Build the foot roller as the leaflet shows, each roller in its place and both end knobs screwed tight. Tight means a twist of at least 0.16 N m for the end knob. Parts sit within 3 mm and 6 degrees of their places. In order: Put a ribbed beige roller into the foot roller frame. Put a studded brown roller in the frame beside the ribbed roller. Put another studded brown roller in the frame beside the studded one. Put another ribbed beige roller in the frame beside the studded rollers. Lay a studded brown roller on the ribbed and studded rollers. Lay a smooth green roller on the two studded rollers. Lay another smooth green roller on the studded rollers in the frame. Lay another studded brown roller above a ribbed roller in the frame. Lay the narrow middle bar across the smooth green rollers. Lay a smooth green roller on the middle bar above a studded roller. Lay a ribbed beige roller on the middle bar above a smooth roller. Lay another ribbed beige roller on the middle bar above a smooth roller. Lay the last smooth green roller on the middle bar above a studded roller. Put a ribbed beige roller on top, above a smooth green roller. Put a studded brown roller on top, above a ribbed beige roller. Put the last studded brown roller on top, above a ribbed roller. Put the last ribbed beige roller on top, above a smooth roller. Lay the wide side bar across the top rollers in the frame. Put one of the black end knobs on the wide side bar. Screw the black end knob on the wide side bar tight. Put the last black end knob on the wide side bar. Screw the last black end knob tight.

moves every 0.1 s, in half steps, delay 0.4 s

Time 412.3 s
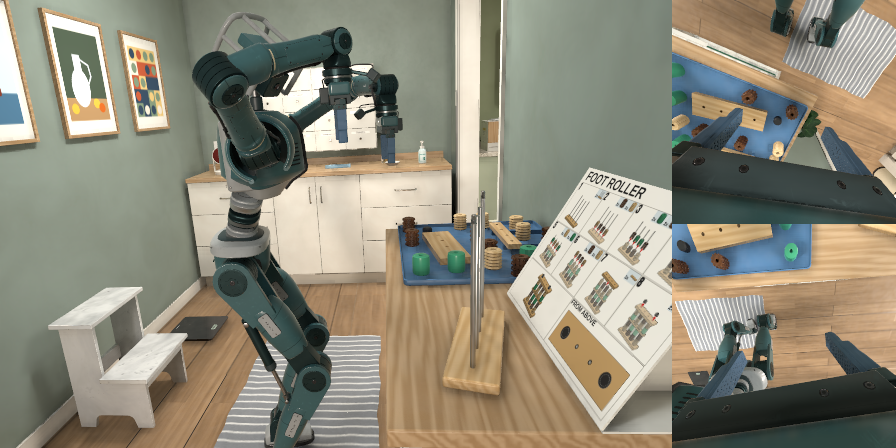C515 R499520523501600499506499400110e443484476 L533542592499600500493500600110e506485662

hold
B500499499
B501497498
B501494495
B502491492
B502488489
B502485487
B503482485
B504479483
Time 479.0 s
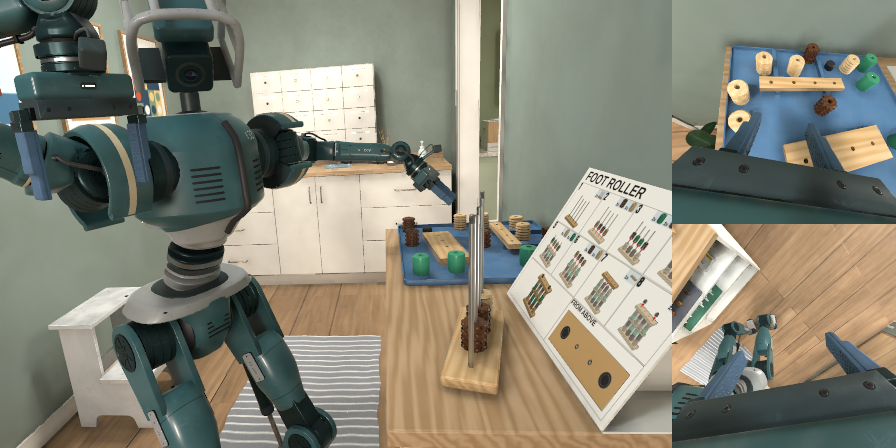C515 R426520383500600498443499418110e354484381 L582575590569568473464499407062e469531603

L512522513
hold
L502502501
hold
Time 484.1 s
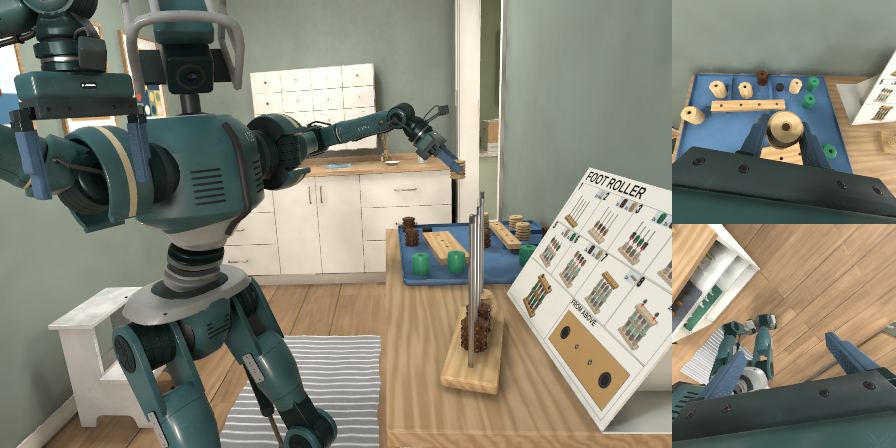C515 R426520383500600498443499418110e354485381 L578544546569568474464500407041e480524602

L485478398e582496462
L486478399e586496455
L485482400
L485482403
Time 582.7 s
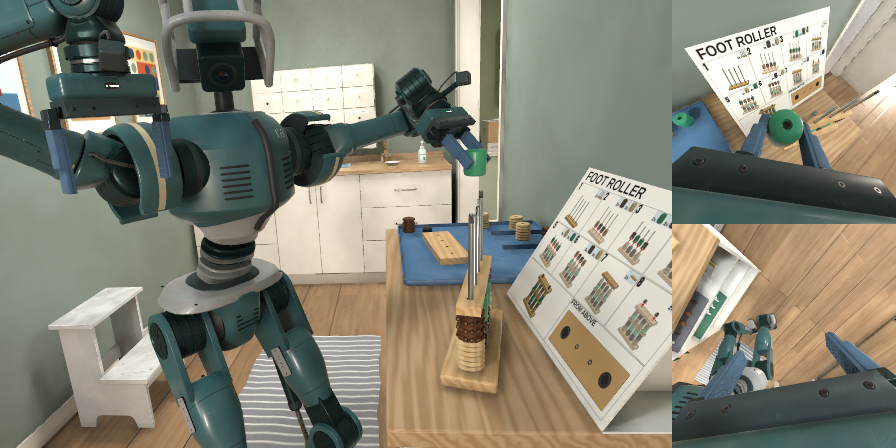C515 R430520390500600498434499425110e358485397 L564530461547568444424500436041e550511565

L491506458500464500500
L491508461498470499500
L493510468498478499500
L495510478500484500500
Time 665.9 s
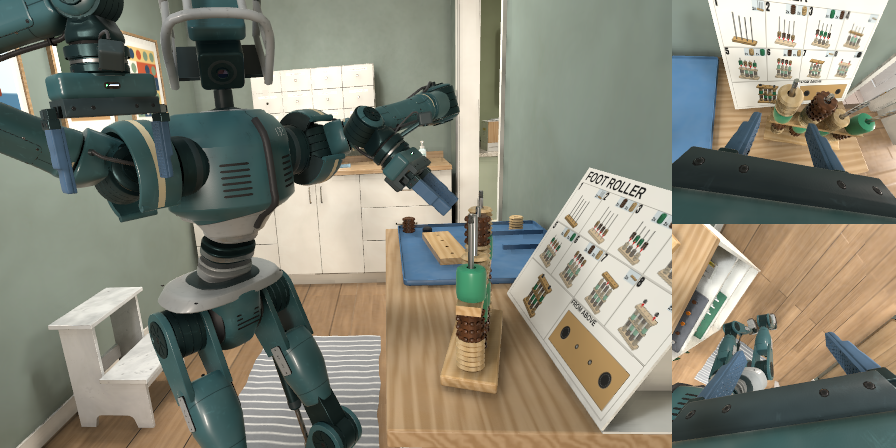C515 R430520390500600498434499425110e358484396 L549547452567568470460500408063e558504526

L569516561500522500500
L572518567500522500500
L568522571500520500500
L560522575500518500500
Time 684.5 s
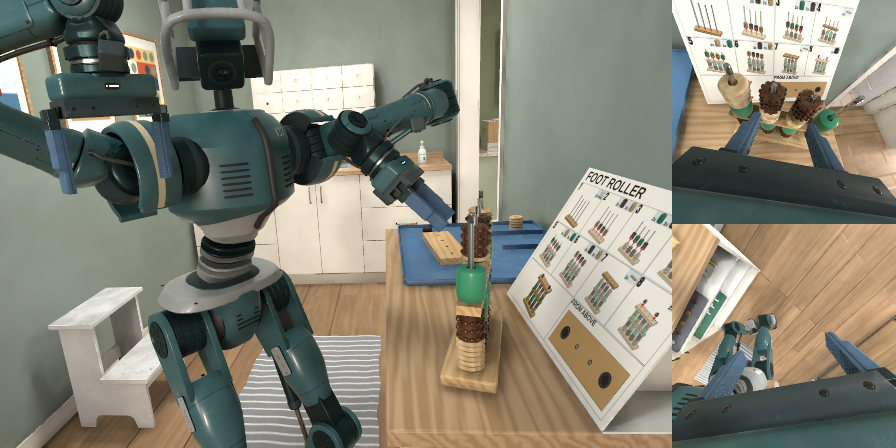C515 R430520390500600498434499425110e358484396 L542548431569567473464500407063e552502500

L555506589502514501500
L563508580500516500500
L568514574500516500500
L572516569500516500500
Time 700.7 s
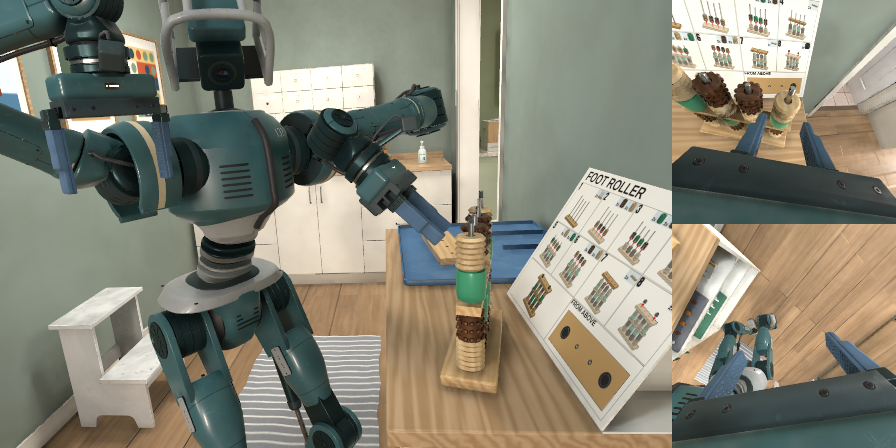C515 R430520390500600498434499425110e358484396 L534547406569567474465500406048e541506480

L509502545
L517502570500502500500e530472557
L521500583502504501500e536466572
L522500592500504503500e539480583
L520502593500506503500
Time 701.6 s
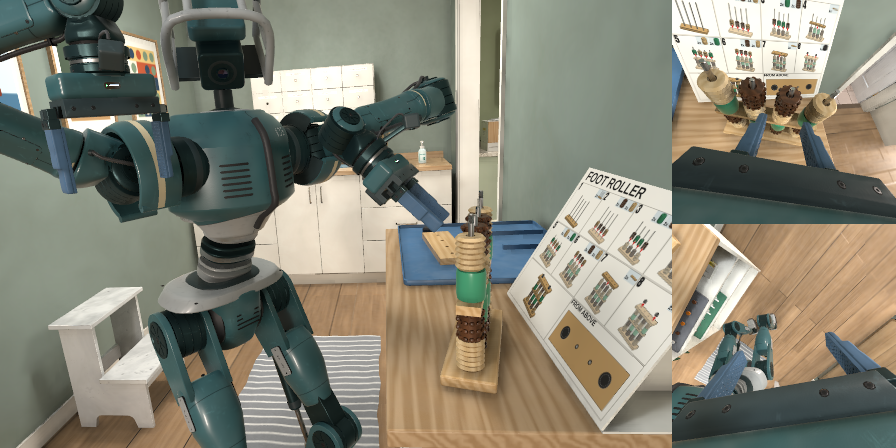C515 R430520390500600498434499425110e358484396 L538547424568568472462500407048e549501495

L536502584505520507500
L538502582506522508500
L541504585507524511500
L544506584508528512500
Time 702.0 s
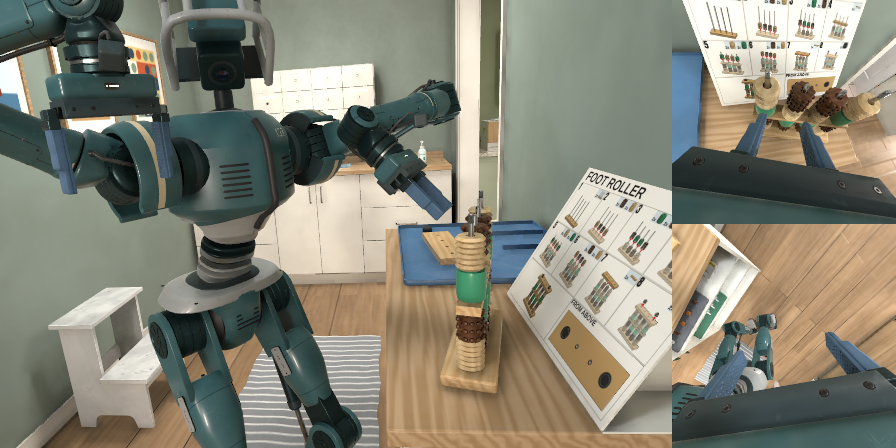C515 R430520390500600499434499425110e358484396 L545548446563570467454500411048e558504526

L542512580511530512500
L539516575512530513506
L534520571514530514500
L533520570517530514507
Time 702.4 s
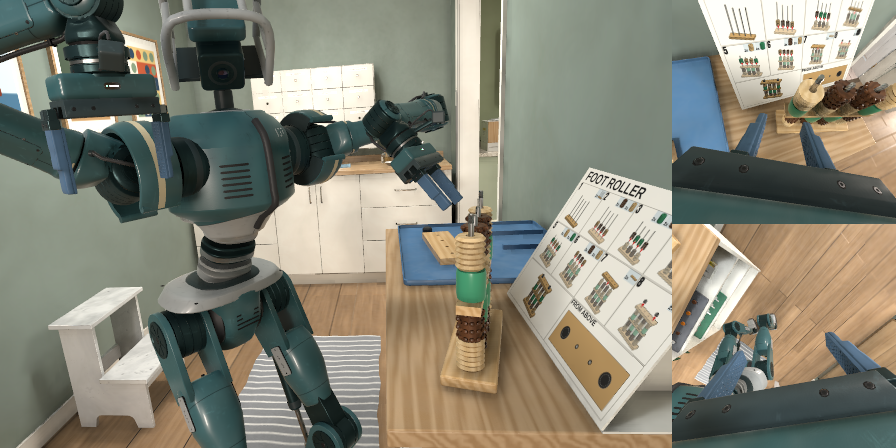C515 R430520390500600499434499425110e358484396 L554549463552575460440500420048e553512558

L528522569518530513500
L527522567519530511506
L525524569519528511500
L521524573519528511506
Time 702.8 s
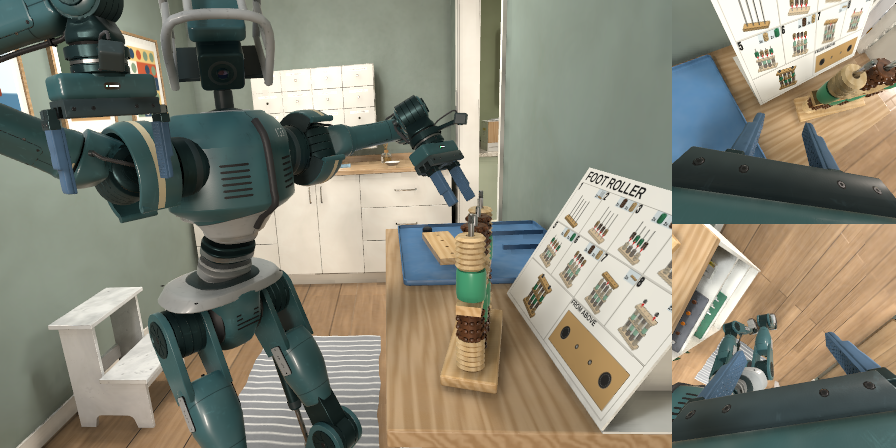C515 R430520390500600499434499425110e358484396 L562552479535584458424499435058e542519577

L515530578521528510500
L511534583522528508506
L509536589523528507500
L508536596523528507506
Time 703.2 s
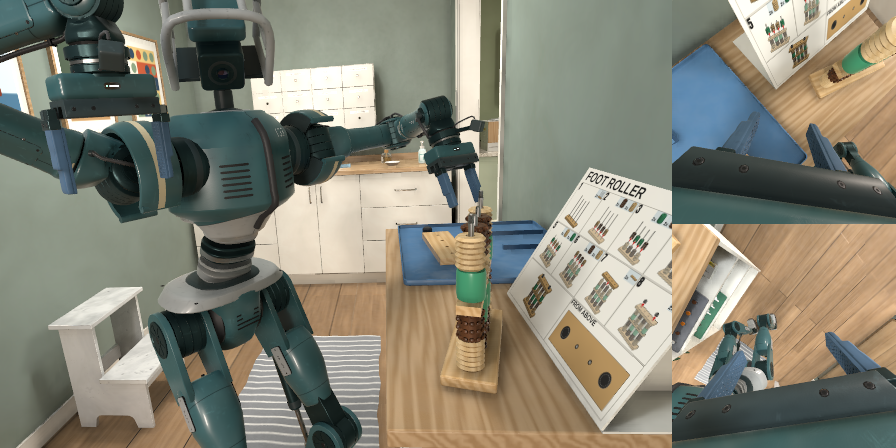C515 R430520390500600498434499425110e358484396 L567556491521590463413500450066e537522583

L504536598522526505500e464516524
L501534595522524505506e464518524
L498534595520522504500
L495536595519520503506
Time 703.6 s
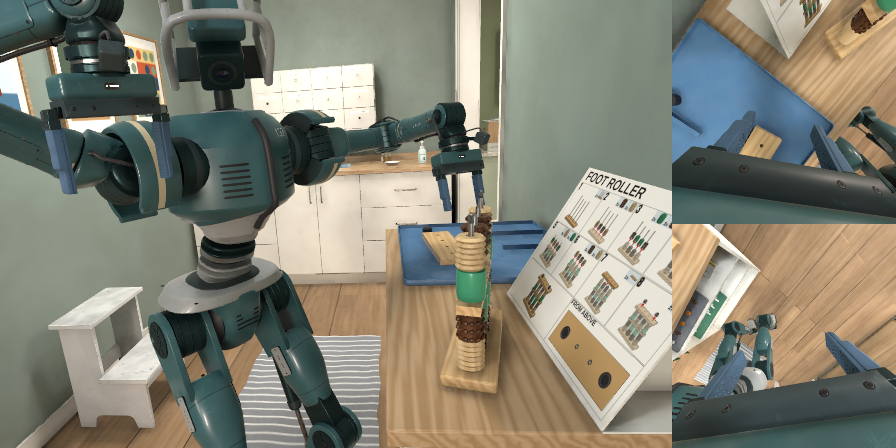C515 R430520390500600498434499425110e358484396 L570564511508597475404500471082e529525590

L491542594517516501500
L491546587516514500500
L491550569510510501500
L491550550507508501500e467508514
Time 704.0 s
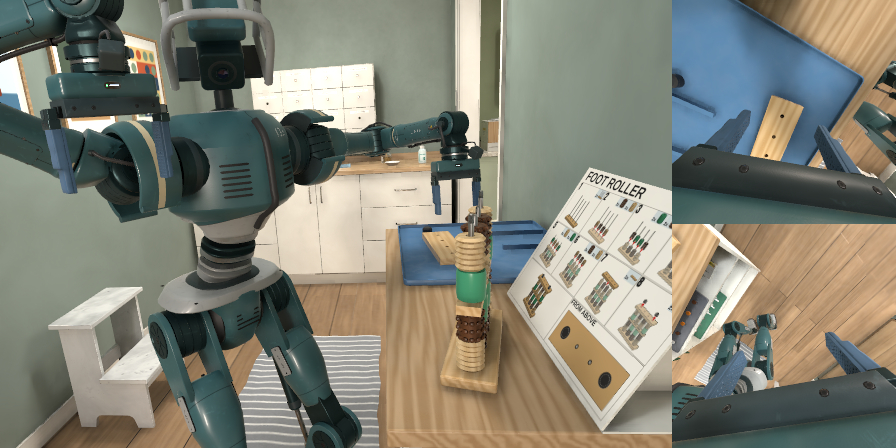C515 R430520390500600498434499425110e358484396 L570571531501599489401500488094e521528596

L494544529
L497534513
L498520506
hold
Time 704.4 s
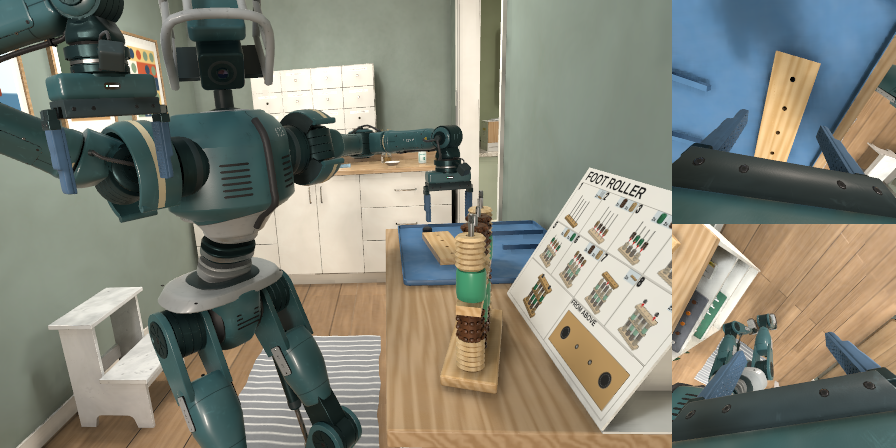C515 R430520390500600498434499425110e358484396 L568581547500600498400500497096e512529600

L500500500
hold
L501502498
L501508498
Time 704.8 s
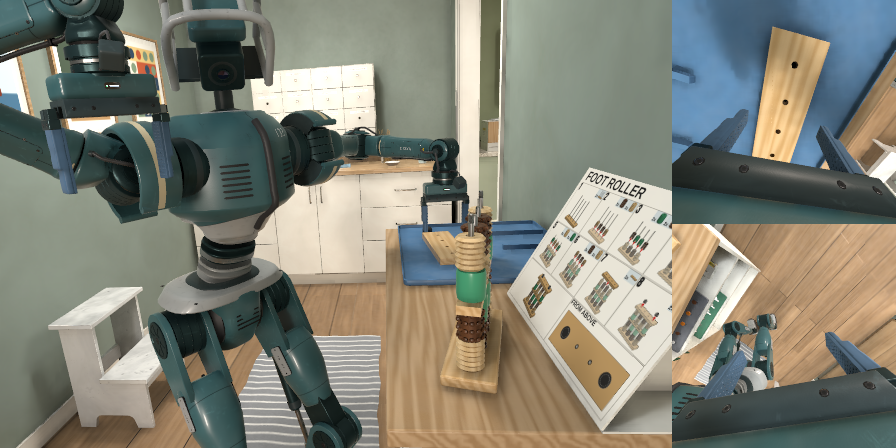C515 R430520390500600498434499425110e358484396 L567587550500600499400500499096e510529600

L501518498
L500528500
L500536500
L500540500
L500540500
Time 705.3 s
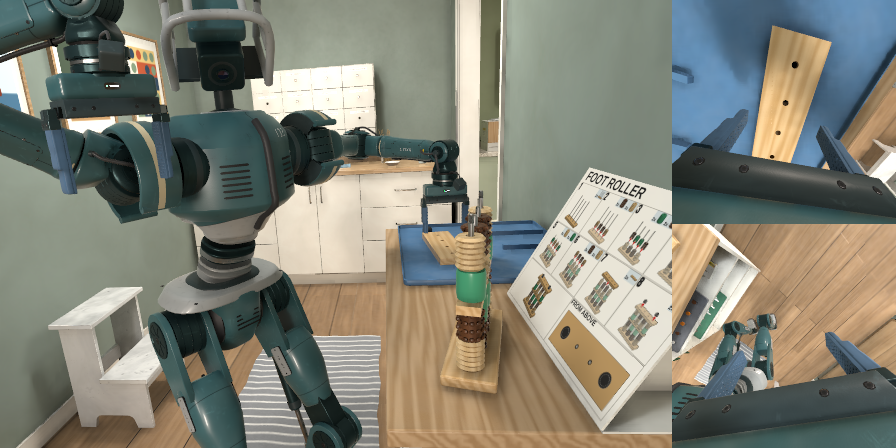C515 R430520390500600498434499425110e358484396 L567589550500600499400500499096e511529600

L502532501
L502524501e505506497
L500516500
L501510498
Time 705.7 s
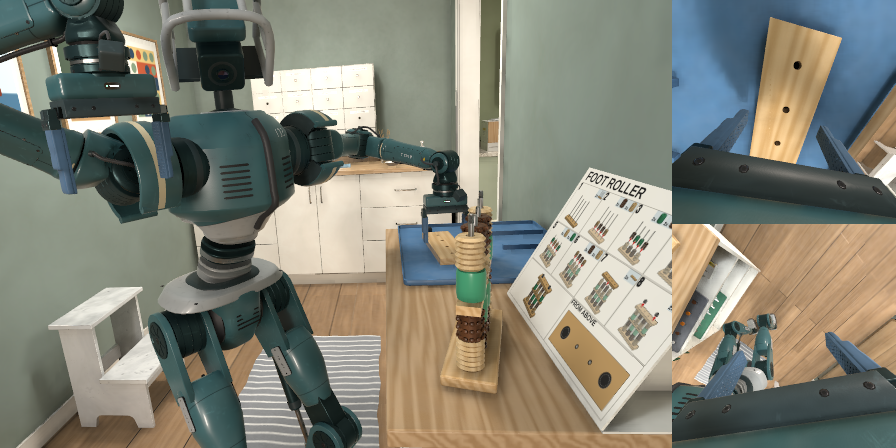C515 R430520390500600498434499425110e358484396 L567597550499600499400499499096e512528600

hold
hold
hold
L500500500501500498460
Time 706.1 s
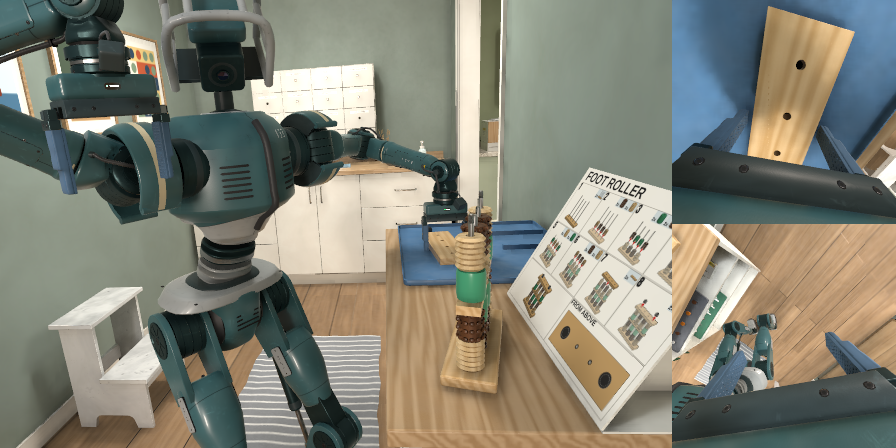C515 R430520390500600498434499425110e358485397 L568601550500600499400500499096e513529600

L500500500501500498460
L500500500500500500460
L500500500500500500460
L500500500500500500490
L500500500500500500490
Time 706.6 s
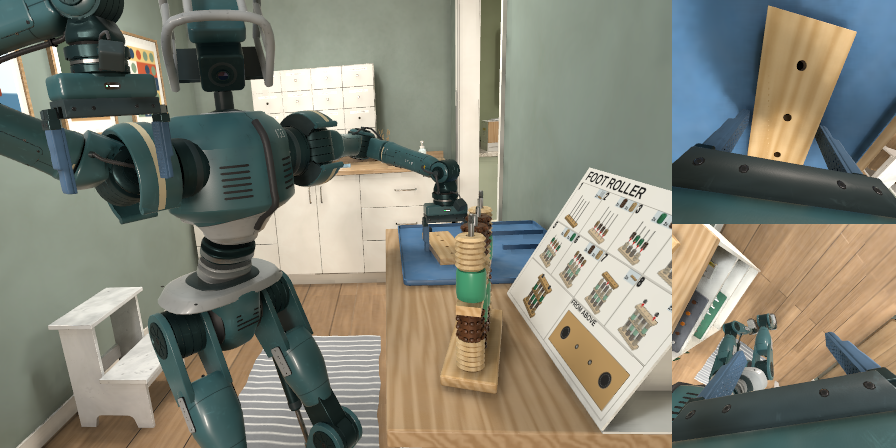C515 R430520390500600498434499425110e358485397 L568601550500600500400500498084e513529600

L500500500500500500490
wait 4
L502488501
L502474501
L501460498
L501446496
L501428493e497506500
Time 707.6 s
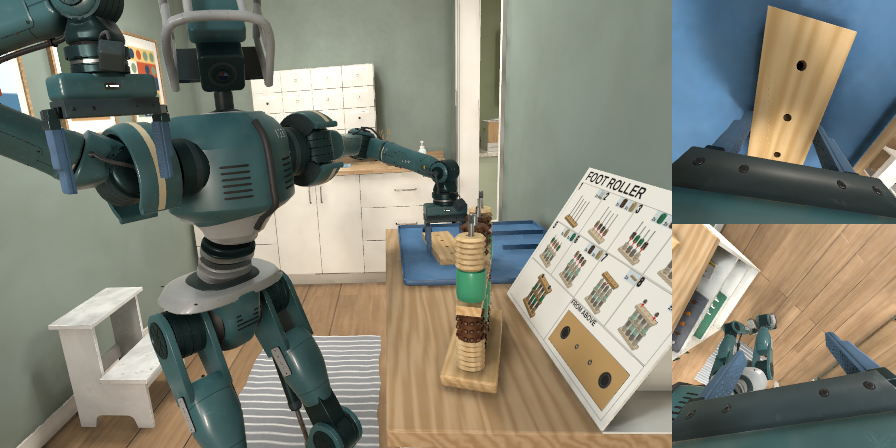C515 R430520390500600498434499425110e358485397 L568601550500600499400500498080e513529600

L501414493e501508498
L501408490e510504495
L500408484500502500500
L502408473500504500500
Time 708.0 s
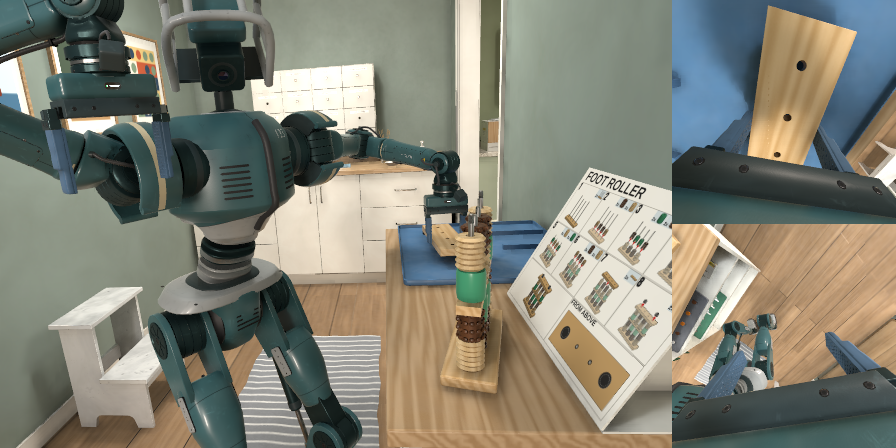C515 R430520390500600498434499425110e358485397 L568594550500600499400500499080e512528600

L501414464
L502420457502504501500
L503424453500506500500
L503428447500506500500
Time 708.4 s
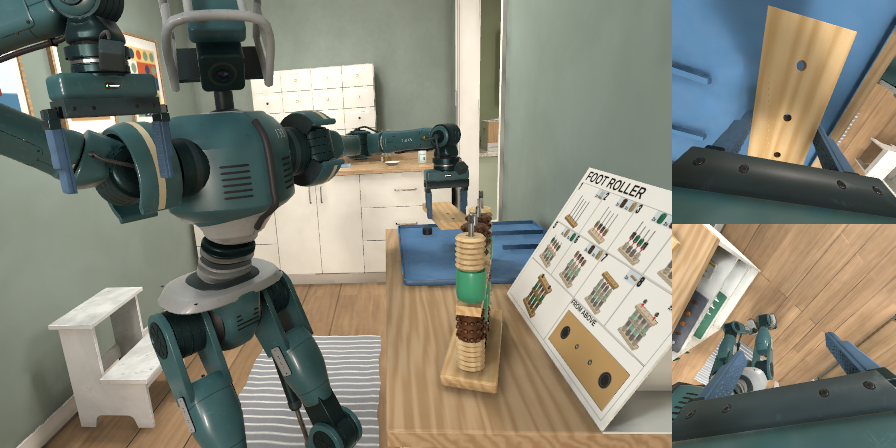C515 R430520390500600498434499425110e358484396 L568573547501600499400501499080e515529599

L501432443500506500500
L500444448500506500500
L501458456500506500500
L502464460
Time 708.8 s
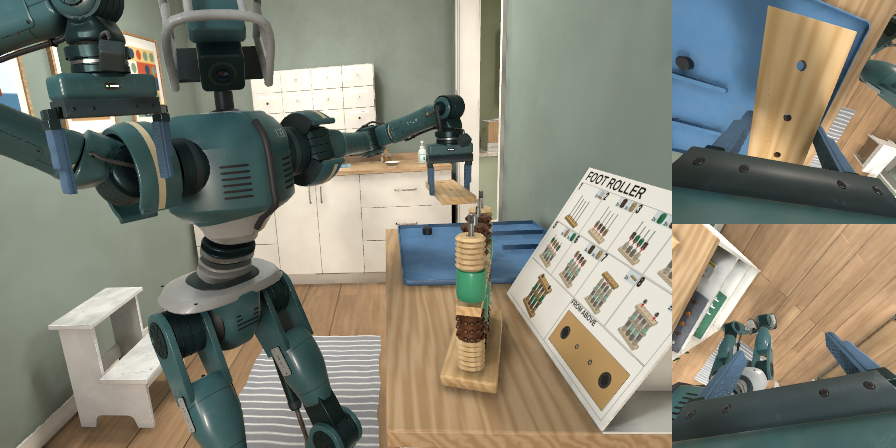C515 R430520390500600498434499425110e358484396 L568558539500600500400500502080e522527595

L501472464499504502500
L499482473
L499490483
L501492490
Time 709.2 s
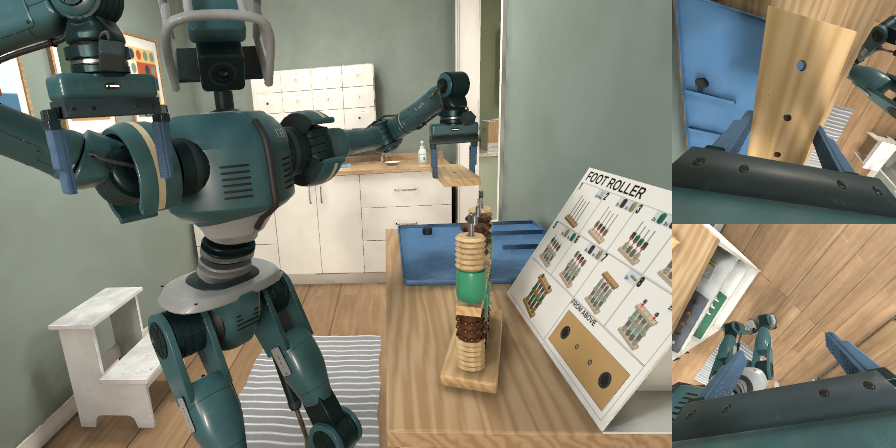C515 R430520390500600498434499425110e358484396 L568546529500600500400500506080e533523588

L499492492e503490497
L499492492501502498500e504490495
L498492490e506494492
L498494490e506498492
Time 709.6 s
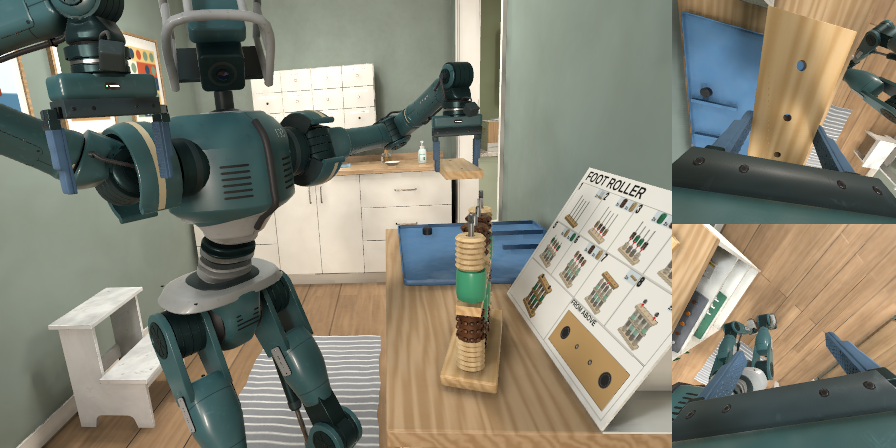C515 R430520390500600498434499425110e358484396 L568542522499600499400499508080e538521583

L499492489e508496491
L501492490e505494491
L501492490500502500500e505492491
Re502500501 L499492489e500482497
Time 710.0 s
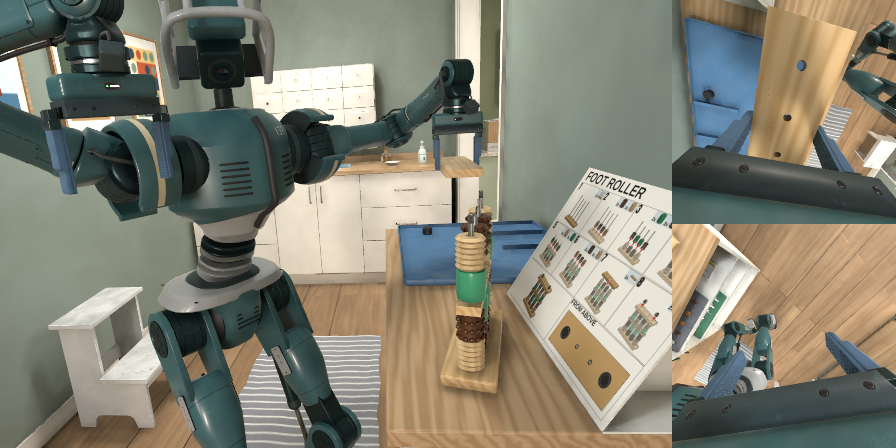C515 R430520390500600498434499425110e358484396 L568541521500600499400500509080e538520582

L499492489
L499490489
L499490489500502500500
L499492486
